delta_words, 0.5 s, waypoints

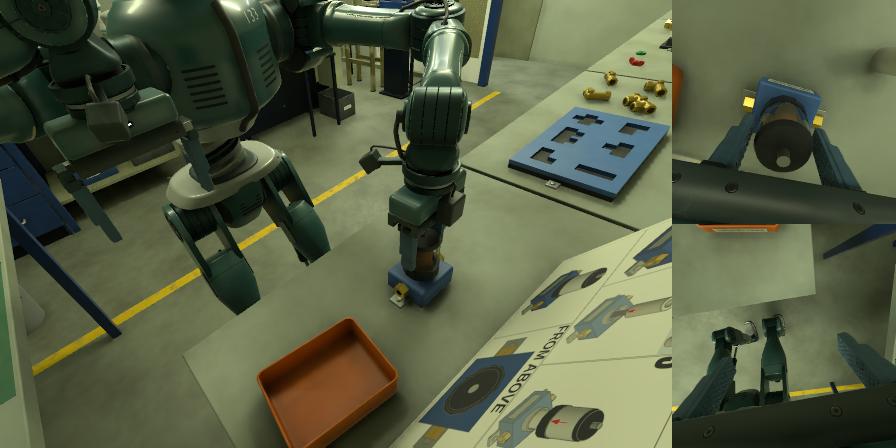R -238 228 329, 0 100 0, -70 0 -72, 110. L 93 374 365, -1 100 1, 71 0 70, 61. Base. Camera 455, -7 65 76, 99 10 0

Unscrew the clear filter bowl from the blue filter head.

L left 1 cw 63 B500500500
